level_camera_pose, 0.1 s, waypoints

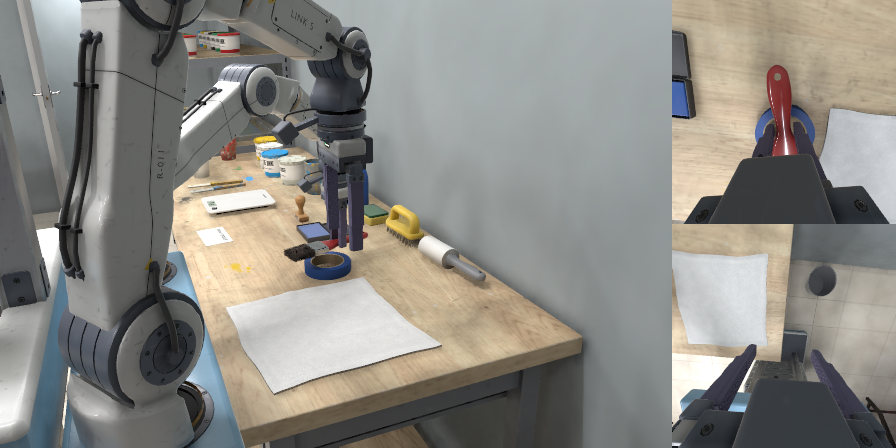R 1 296 757, 0 100 0, 35 0 -94, 80. L -13 518 1265, 0 100 0, 54 0 -84, 27. Camera 589, -1 35 94, 100 3 0
R500574439500600500535500406080 L497629566500600500554500416027

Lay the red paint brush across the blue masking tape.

L496631566500600500554500416017
